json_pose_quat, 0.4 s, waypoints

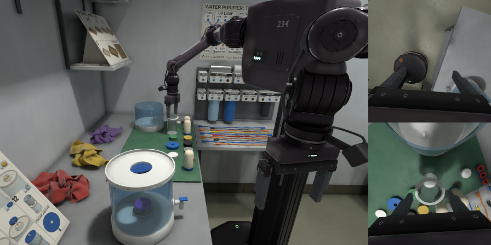R 161 -611 899, 0 1 -100, -83 -55 0, 80. L 383 298 1048, 0 0 -100, 94 -33 0, 110. Base. Camera 726 469 1322, -48 -80 -36, -86 50 3
{"right": {"position": [0.161, -0.611, 0.899], "rotation": [0.003, -0.881, 0.473, 0.003], "gripper": 0.080}, "left": {"position": [0.383, 0.298, 1.048], "rotation": [0.000, -0.817, -0.577, 0.003], "gripper": 0.110}, "base": [0.000, 0.000, 0.000]}

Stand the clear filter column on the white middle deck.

{"right": {"position": [0.160, -0.612, 0.893], "rotation": [0.003, -0.881, 0.473, 0.001]}}
